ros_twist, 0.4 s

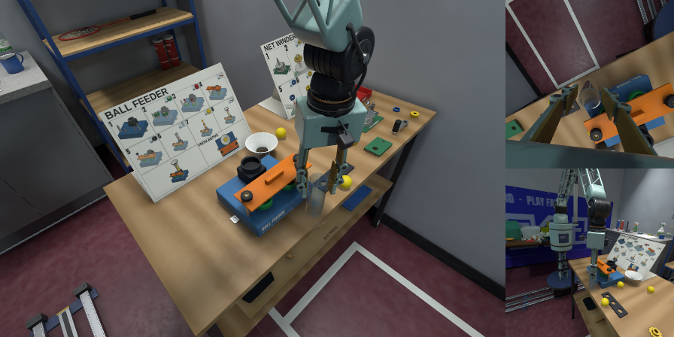R 919 -27 111, 0 0 -100, -81 58 0, 62. Base. Camera 525 -275 626, 44 57 -70, 74 -67 -8

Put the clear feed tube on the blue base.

twist: {linear: {x: 0.000, y: 0.000, z: -0.001}, angular: {x: 0.00, y: 0.00, z: 0.00}}
gripper: {position: 0.038}
cmd_vel: {linear: {x: 0.000, y: 0.000}, angular: {z: 0.000}}
